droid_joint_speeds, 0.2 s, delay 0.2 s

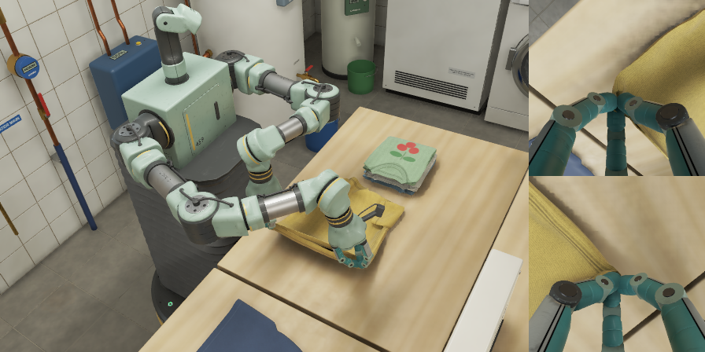R joints 92 26 -85 71 111 -96 142, 669 -145 897, 29 12 -95, 39 -92 1, 0, tips 0 -4 146, 2 6 145, -10 -1 148. L joints 92 -6 -83 96 -131 116 147, 400 -138 892, 8 -5 -100, 10 99 -4, 0, tips 0 9 148, 7 -4 148, -7 -5 148. Torso joints 255. Base. Camera 1013 -897 1900, -47 59 -65, 83 56 -9

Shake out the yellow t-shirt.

[-0.11, -0.03, -0.03, -0.26, 0.05, -0.04, -0.16, 0.76, 0.000, 0.000, 0.000, 0.000, 0.000, 0.000, 0.000, 0.000, 0.000, -0.16, -0.13, -0.08, -0.21, -0.06, -0.14, -0.03, 0.72, 0.000, 0.000, 0.000, 0.000, 0.000, 0.000, 0.000, 0.000, 0.000, 0.000, 0.000, 0.000, 0.00]
